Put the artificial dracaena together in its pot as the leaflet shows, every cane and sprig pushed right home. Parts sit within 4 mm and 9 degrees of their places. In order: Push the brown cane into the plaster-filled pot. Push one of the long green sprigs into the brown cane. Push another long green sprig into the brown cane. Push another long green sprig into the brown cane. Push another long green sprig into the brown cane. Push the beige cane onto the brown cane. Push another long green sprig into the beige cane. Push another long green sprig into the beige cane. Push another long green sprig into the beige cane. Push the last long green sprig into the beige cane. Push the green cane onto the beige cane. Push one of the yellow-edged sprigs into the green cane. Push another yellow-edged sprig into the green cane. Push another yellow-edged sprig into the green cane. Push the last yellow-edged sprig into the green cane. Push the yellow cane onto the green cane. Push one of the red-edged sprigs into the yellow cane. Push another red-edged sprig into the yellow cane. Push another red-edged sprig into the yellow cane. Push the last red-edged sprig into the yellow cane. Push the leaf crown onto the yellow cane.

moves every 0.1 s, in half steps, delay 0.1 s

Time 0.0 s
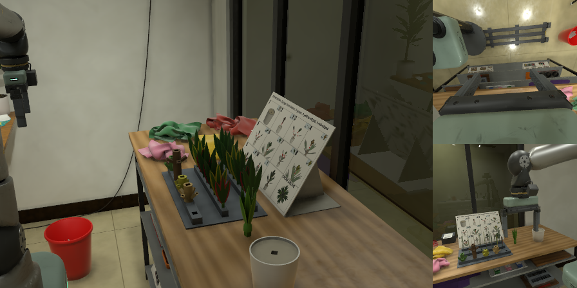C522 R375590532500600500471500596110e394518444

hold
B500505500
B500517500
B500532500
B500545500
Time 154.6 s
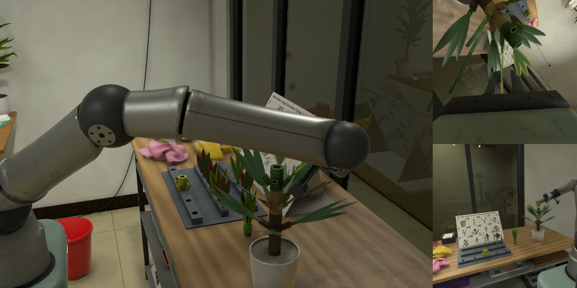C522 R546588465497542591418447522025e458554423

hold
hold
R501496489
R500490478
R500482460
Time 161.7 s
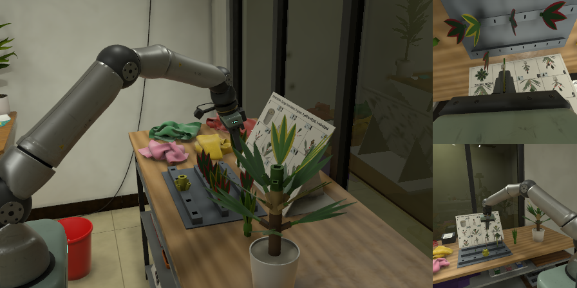C522 R516630579526596511476496597002e443550508

R499424426507508499500
R500428424507508499500
R499430421507508499500
R500432420509508500500
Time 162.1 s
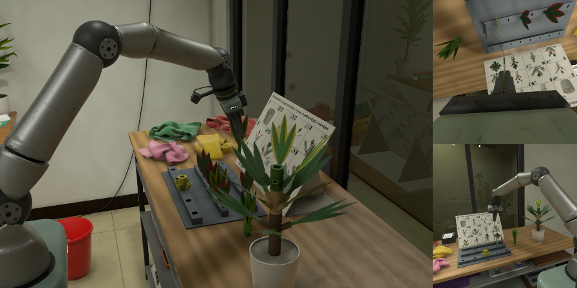C522 R516613563528595515481490598002e436536493

R500434415509508500500
R501438413508508502500
R501442413509508500500
R501444411509510500500
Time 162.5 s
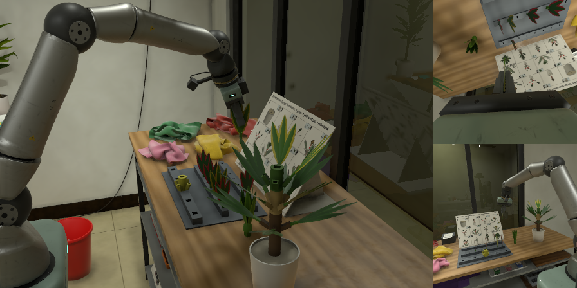C522 R516599544529594520487483598002e428526480

R501446409509510500500
R501450407509510500500
R502452405509510500500
R502456405511510501500
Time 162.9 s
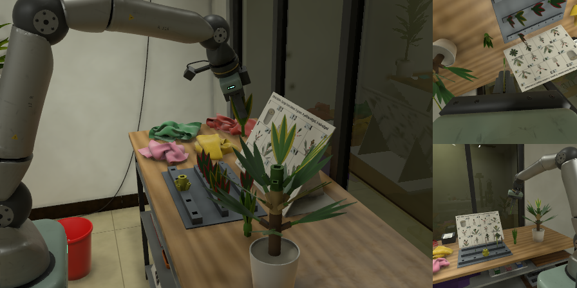C522 R516587524531592525494476597002e418520469

R506460402511510501500
R507464401511510501500
R505470400511510501500
R506476398512510499500
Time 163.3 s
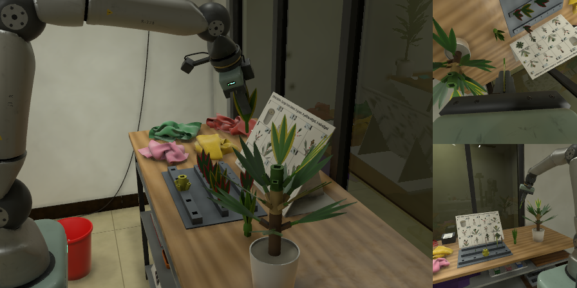C522 R517578503533590530502468595002e411518462

R509482397512512499500
R511488396511512501500
R514496395513512502500
R516506396513512502500
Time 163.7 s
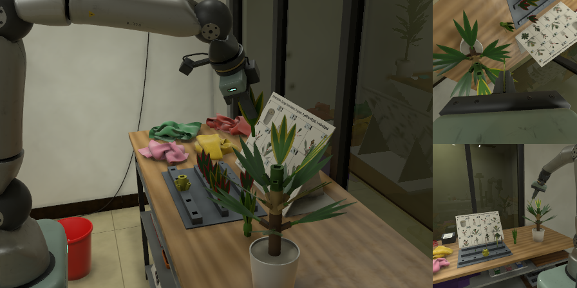C522 R519573480536587535510459591002e408517458

R518518400513512502500
R520528405512510504500
R520538423510510503500
R520544445508508502500
